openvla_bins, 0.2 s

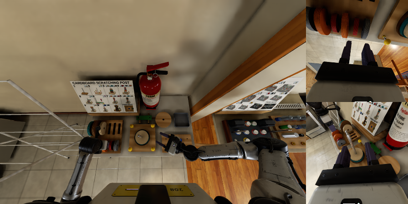R 43 212 594, -86 -30 41, 44 -83 33, 42. L -329 292 691, -1 40 92, 100 0 0, 30. Base. Head 0 69. Camera 913, 0 -36 -93

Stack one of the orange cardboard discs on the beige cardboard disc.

128 128 128 128 128 128 114 106 134 144 126 129 126 82 128 128 128 128 128
